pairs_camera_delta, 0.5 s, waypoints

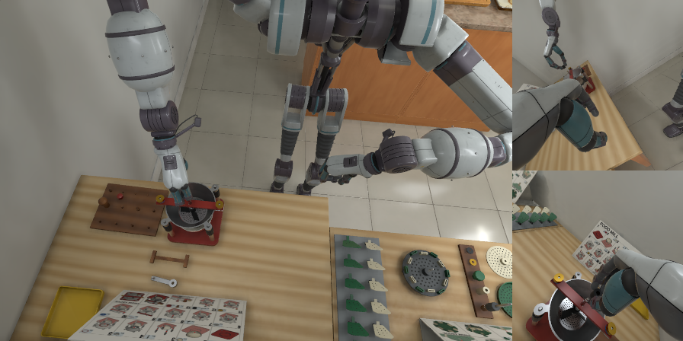R -225 67 947, -1 55 84, 16 83 -54, 15, tips 21 40 153, 34 74 155, 9 76 154. L 256 31 1015, -5 47 88, 99 12 -1, 23, tips 21 -28 153, 22 -88 154, 9 -54 93. Base. Camera 1113, 3 -50 -87

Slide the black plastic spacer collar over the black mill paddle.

R: position x=+3 y=+10 z=+17 rotation rx=-0.4 ry=+0.1 rz=-0.1 grip=-14 thumb thumb_x=+1 thumb_y=+13 thumb_z=-3 index index_x=-1 index_y=-7 index_z=-2 middle middle_x=-1 middle_y=-5 middle_z=-1 | L: position x=+0 y=+0 z=+0 grip=+1 thumb thumb_x=+0 thumb_y=+0 thumb_z=+0 index index_x=+0 index_y=+0 index_z=+0 middle middle_x=+0 middle_y=+0 middle_z=+0 | base forward=+0 left=+0 turn_left=+0.0
